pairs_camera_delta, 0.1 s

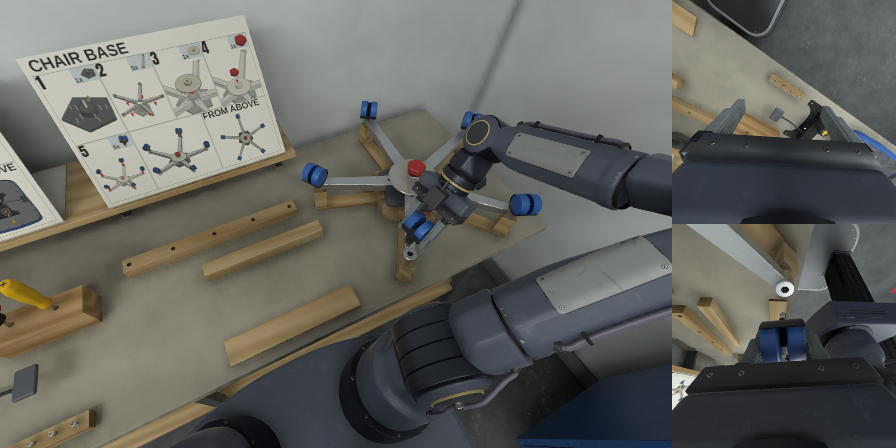R 163 20 638, -46 74 49, 58 67 -47, 49. L -493 259 337, 0 57 82, -58 67 -46, 110. Base. Camera 1508, 0 -57 -82

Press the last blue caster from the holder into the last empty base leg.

R: position x=+19 y=+3 z=+7 rotation rx=+0.0 ry=-1.8 rz=-2.7 grip=-10 | L: position x=-1 y=+0 z=+0 | base forward=+0 left=+0 turn_left=+0.0
